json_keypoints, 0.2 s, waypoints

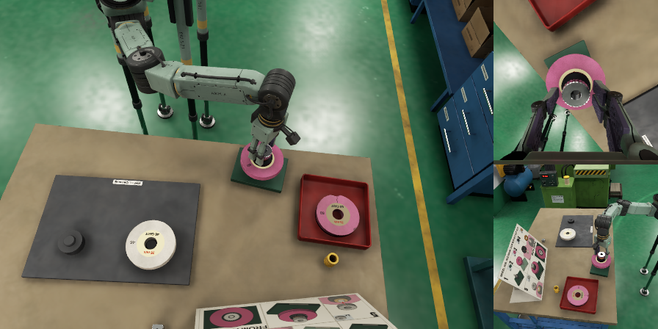R 581 532 129, 0 0 -100, 90 -44 0, 58. Camera 1104 543 951, -49 -5 -87, -22 97 7
{"arm": {"points": [580.9, 532.4, 248.6, 545.4, 549.2, 128.6, 615.9, 515.0, 128.5]}}

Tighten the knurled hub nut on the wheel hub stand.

{"arm": {"points": [581.3, 532.4, 248.1, 569.9, 537.5, 128.1, 592.1, 526.7, 128.1]}}
